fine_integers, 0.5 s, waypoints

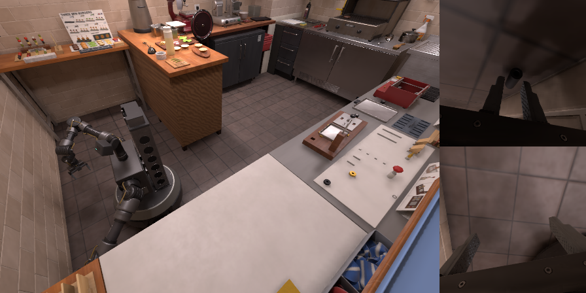R 431 -350 301, 0 0 -100, -91 -42 0, 110. L 607 311 28, 29 -58 -76, 93 35 9, 27. Base. Camera -89 1058 1580, -36 -60 -71, -86 51 0
43081,-35041,30123,-26447,16954,-13,11000,60721,31052,2756,14545,20156,-4227,2674,0,0,0

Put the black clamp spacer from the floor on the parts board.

43081,-35043,30119,-26446,16955,-14,11000,60734,31145,1469,14540,20165,-4203,2674,-1,0,1
